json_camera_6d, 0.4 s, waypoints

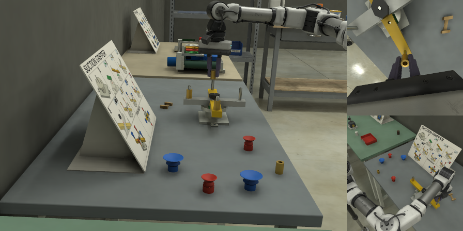R 145 -154 1490, -3 95 31, -96 -12 25, 18. Base. Camera 452, 3 -95 -31
{"arm": {"position": [0.145, -0.154, 1.490], "rotation": [-0.278, 0.291, -0.916, -0.960, -0.117, 0.254], "gripper": 0.018}, "base": [0.000, 0.000, 0.000]}

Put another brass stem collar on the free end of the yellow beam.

{"arm": {"position": [0.145, -0.136, 1.495], "rotation": [-0.278, 0.290, -0.916, -0.960, -0.118, 0.254], "gripper": 0.000}, "base": [0.000, 0.000, 0.000]}
